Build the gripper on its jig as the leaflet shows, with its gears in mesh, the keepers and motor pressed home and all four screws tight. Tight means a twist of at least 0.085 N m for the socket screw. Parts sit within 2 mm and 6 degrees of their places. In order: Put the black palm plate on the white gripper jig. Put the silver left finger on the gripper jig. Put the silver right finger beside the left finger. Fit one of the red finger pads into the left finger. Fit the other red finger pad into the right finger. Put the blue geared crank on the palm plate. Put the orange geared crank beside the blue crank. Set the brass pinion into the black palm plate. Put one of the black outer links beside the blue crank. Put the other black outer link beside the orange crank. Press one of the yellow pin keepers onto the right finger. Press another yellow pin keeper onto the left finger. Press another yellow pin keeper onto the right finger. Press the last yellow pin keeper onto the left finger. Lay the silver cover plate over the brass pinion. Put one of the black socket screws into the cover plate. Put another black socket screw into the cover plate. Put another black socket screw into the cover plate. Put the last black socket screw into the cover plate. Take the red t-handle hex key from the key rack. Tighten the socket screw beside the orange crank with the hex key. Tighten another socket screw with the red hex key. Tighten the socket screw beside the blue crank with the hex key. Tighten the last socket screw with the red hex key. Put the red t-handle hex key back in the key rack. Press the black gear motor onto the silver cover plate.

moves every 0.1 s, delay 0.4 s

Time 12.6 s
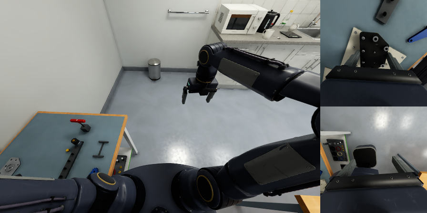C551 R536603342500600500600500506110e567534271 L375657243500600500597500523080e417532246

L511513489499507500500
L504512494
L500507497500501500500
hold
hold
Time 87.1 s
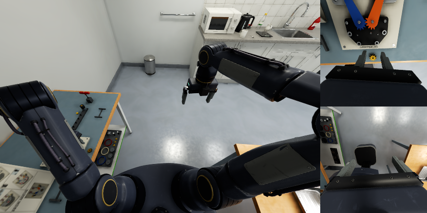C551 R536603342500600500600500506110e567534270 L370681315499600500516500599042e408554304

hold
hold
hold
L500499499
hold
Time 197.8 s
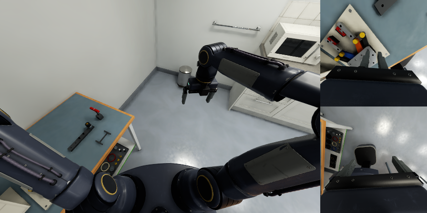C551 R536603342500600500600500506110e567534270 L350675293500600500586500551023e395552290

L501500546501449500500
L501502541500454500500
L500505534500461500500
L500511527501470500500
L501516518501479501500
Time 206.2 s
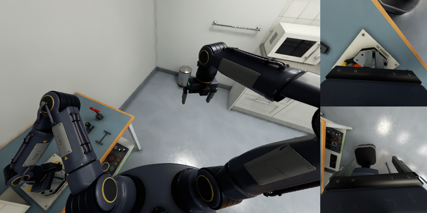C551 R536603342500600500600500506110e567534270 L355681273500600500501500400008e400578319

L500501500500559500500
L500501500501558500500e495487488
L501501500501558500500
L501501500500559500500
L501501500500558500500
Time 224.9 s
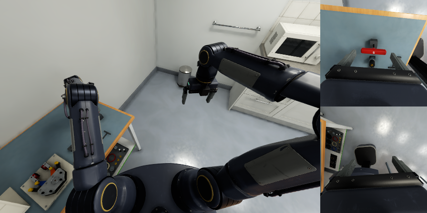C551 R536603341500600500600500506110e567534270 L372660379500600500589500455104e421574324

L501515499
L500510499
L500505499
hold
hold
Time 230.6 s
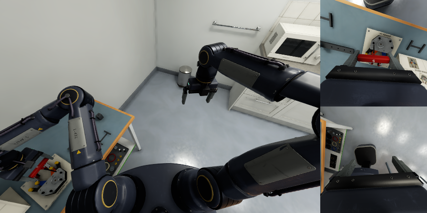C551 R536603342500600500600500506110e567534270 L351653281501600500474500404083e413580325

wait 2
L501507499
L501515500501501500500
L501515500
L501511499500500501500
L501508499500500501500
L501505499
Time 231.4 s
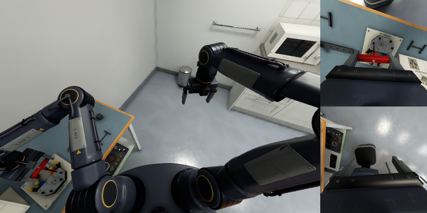C551 R536603342500600500600500506110e567534270 L351655281501600500473500404083e412581326

L500503499
hold
hold
L501500499500525500500e501496498
L501499499500549500500
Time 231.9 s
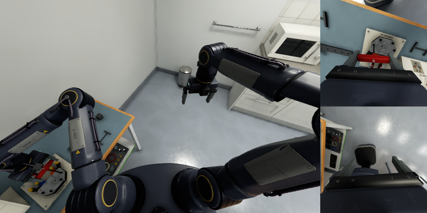C551 R536603342500600500600500506110e567534270 L351661282500600501472501404083e411582326

L501499499500559500500e500484492
L500499499501559500500
L500499499501560499500e498482490
L500499499501558500500
L501499499501558500500
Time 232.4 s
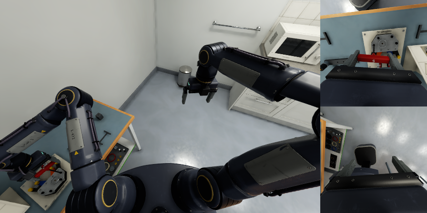C551 R536603342500600500600500506110e567534270 L351660282501600500425501434083e412578324

L501499499501558500500e499481487
L501499499501559500500
L501499500500559500500
L501499500500559500500e498479482
L500499499501558499500
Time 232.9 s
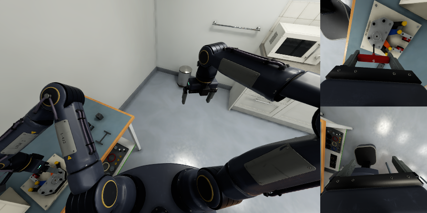C551 R536603342500600500600500506110e567534270 L351660281501600500408501538083e411567317

L500499499501558499500
L501499499501558499500e496481476
L501499499501560500500
L501499499501559500500
L501499499501557500500e494485474
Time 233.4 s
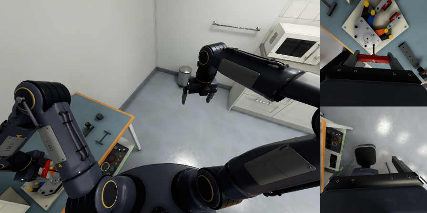C551 R536603342500600500600500506110e567534270 L351661282501600499493501600083e409556306

L501499499501558499500
L501499500501560500500
L501499499501558500500
L501499499501558500500e494492477
L501499499501559500500
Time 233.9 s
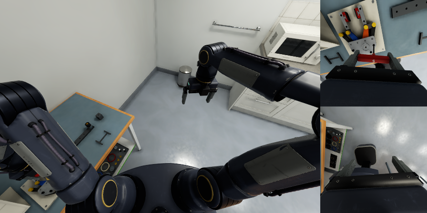C551 R536603342500600500600500506110e567534270 L351661282500600500586500550083e405547292

L501499500500559500500
L501498499501555500500
L500496499501534500500
L500493499500508500500
L501493499500477500500e507499508
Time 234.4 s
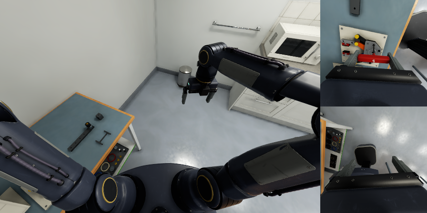C551 R536603342500600500600500506110e567534271 L351661282500600500584500445083e402542279

L501495499500453500500
L501498500499443500500
L500499499499441500500
L500499499499441500500e507508526
L501499499499441500500
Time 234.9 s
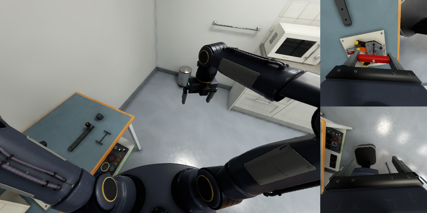C551 R536603342500600500600500506110e567534271 L351659282500600500587500450083e403541278

L501499499499440500500e507512530
L501499499500441500500
L500499499500441501500e506516529
L500500499500440500500
L501500499500441500500
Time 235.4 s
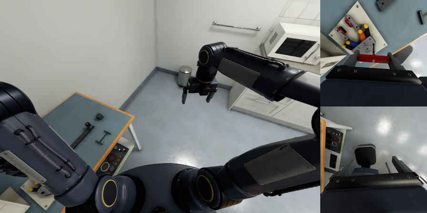C551 R536603342500600500600500506110e567534271 L351658282501600498583500555083e407546292

L501499499500441500500e504521527
L501499499500440500500
L500500499500441500500
L500500498499441500500e503522521
L500499499499442500500
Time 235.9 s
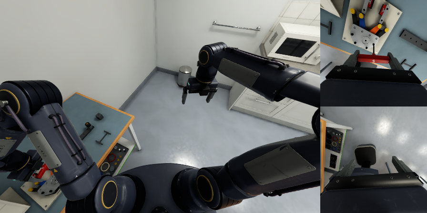C551 R536603342500600500600500506110e567534270 L351658282501600499487501599083e410556307

L501499499500441500500e503522518
L501499499500442500500
L501499499500440500500
L500499499500441501500e502521514
L501500499500440501500
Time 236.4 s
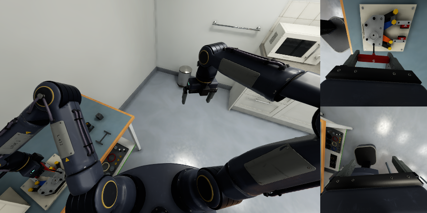C551 R536603342500600500600500506110e567534270 L351658282502600500405501532083e411567317

L501500499500442500500e501520511
L501500499500448500500
L500500499500457500500
L501500499500470500500
L500500498500482500500e500509504
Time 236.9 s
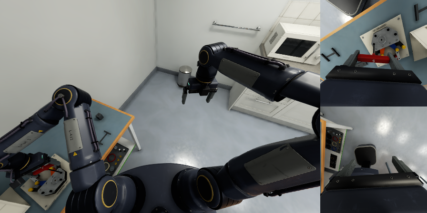C551 R536603342500600500600500506110e567534270 L351658282500600501430501429083e412578324

L500501499500492500500
L501502500
L501504499500500500500
L501505499
hold
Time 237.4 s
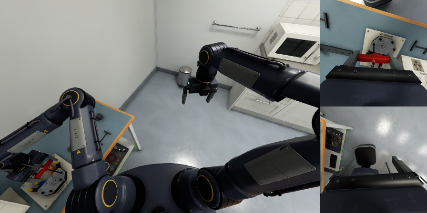C551 R536603342500600500600500506110e567534270 L351659282500600501472501404083e412583326

hold
L500504499
hold
L500503499
L501497499
L501491499
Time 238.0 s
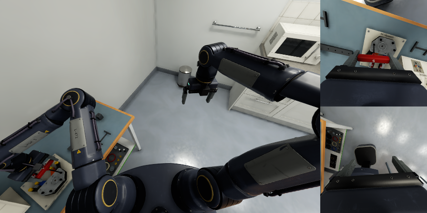C551 R536603342500600500600500506110e567534270 L351660282499600501472501404083e412584327

L500485498
L500483499
L501489499
hold
hold
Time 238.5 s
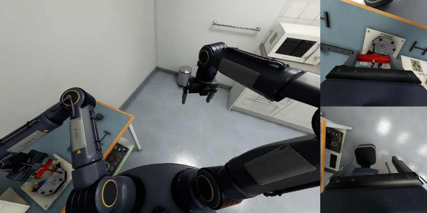C551 R536603342500600500600500506110e567534270 L351657282500600501472501404083e413582326

hold
L500499499500499500500
hold
hold
hold
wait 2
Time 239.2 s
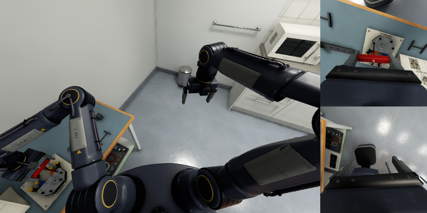C551 R536603342500600500600500506110e567534270 L351654282500600501473501404083e413580326

L501507498
L501514498
L501513498
L501509498e498507502
L501507499e498507502
L501506499
hold
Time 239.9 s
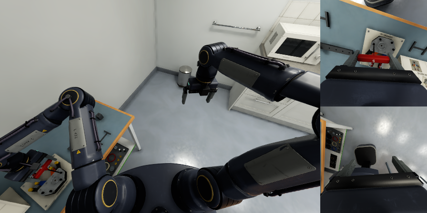C551 R536603342500600500600500506110e567534270 L351658281500600501473501404083e412582326

hold
hold
L500498500
L500491500
L500485499
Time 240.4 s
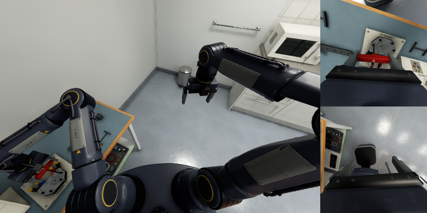C551 R536603342500600500600500506110e567534270 L351660281499600501473501404083e411583327

L501483499
L501489498
hold
hold
hold
hold
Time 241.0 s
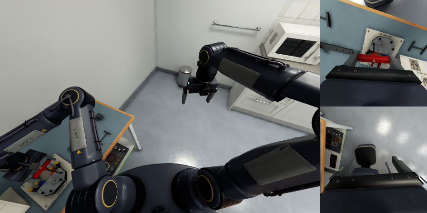C551 R536603342500600500600500506110e567534270 L351654281500600501473501404083e413580326

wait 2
L501507500
L501513500e498509503
L500513500e497509503
L500509499e498506502
L501507499
L501505499
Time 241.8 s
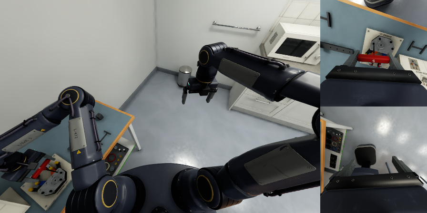C551 R536603342500600500600500506110e567534270 L351656281500600501473501404083e413582326

L501503499
hold
hold
L500500499500525499500
L500499499500550499500e499487494
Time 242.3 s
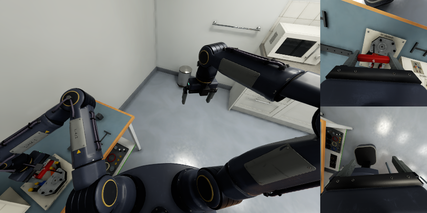C551 R536603342500600500600500506110e567534270 L351661281500600501473501404083e412584327

L501499499500558499500
L501499499500559500500e500483492
L501499499500559500500
L501499499501559500500e499481489
L500499499501559499500
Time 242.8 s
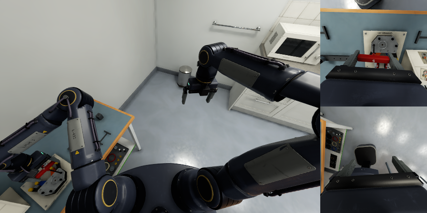C551 R536603342500600500600500506110e567534270 L351661281501600501432501426083e412579324

L500499499501558499500e497480486
L501499499501558500500
L501499499501558500500e499480484
L500499500501558500500
L500499500501560499500
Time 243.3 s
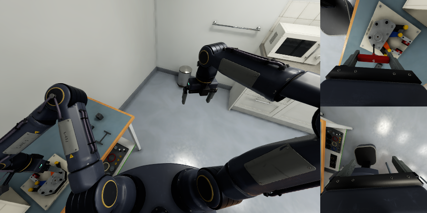C551 R536603342500600500600500506110e567534270 L351661281501600500404501528083e411568318

L501499500501558500500e496480480
L501499500501559500500
L501499500501558500500
L501499499501559499500e494482473
L501499499501558499500
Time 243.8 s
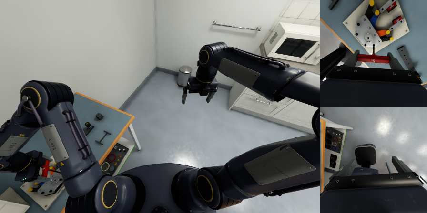C551 R536603342500600500600500506110e567534270 L351661281501600499483501599083e409557308

L501499500501559500500
L502499499501558500500e494487473
L502499499501560500500
L501499499501559499500
L501499499501558499500e493493477
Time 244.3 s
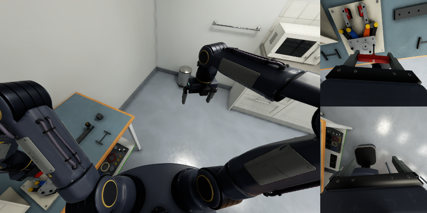C551 R536603342500600500600500506110e567534270 L351661282500600499580500560083e406547293

L502499499501559499500
L502498499501555500500
L502496499500535500500
L501494499500508500500
L501494499500477500500
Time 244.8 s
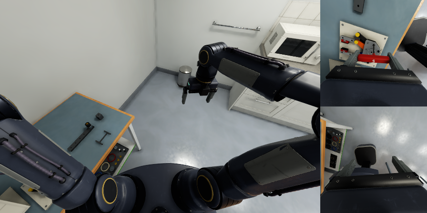C551 R536603342500600500600500506110e567534271 L351661282500600500589500455083e402543280

L500495499499453500500e507502518
L500497499499443500500e508505526
L501499500499442500500
L501500499499441500500
L500499499500440500500e506512528
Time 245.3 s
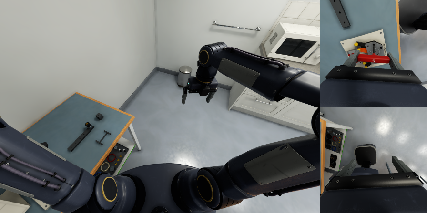C551 R536603342500600500600500506110e567534271 L351659282500600500581500441083e403542280

L500499499500440500500
L500499499500442500500
L500499499499440500500e506517529
L501499499500441500500
L501500499500442500500e504520527
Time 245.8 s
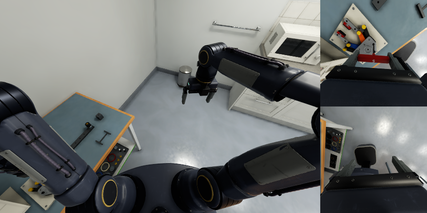C551 R536603342500600500600500506110e567534271 L351659282501600499593500536083e406546291

L500500498500441500500
L500499499499441500500
L501499499500440500500e503522522
L501499499500441500500
L501500498500441500500e502523519
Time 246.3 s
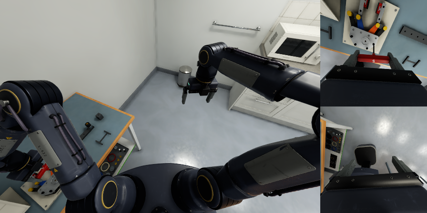C551 R536603342500600500600500506110e567534270 L351659282502600500498500600083e410557308

L500500499500442500500
L500499499499442500500
L501499499499441500500e502521514
L501499499500440500500
L501499499500440500500e502520512
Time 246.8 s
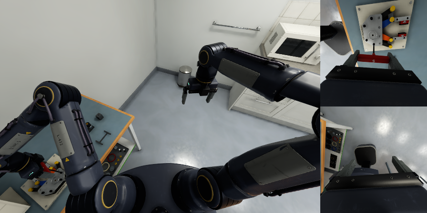C551 R536603342500600500600500506110e567534270 L351659281501600501409501542083e411569318

L501499499500442500500
L501500499500448500500e502518509
L501500499500458500500
L500501499500470500500
L500501499500482500500
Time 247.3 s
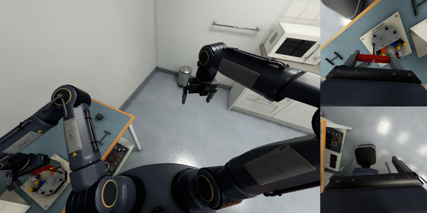C551 R536603342500600500600500506110e567534270 L351659281501600501423501437083e412579325

L501501499500491500500
L501501499
L501503499
L500505499
L500504499
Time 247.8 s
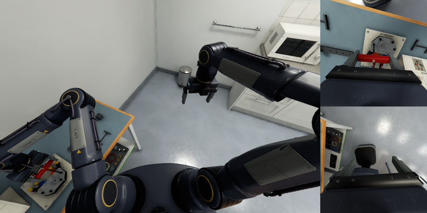C551 R536603342500600500600500506110e567534270 L351659281500600501472501404083e412583326

hold
hold
L501500499500524500500e500497499
L501499499500549500500
L501499499500559499500e500485494
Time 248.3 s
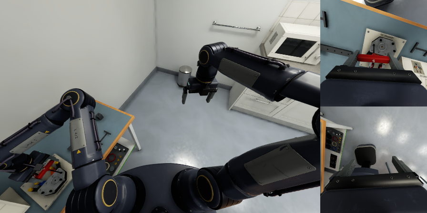C551 R536603342500600500600500506110e567534270 L351661281500600501473501404083e411584327

L501499499500559499500
L501499499500559500500e499483491
L501499499501560500500
L500499499501559499500e498481488
L500499499500560499500
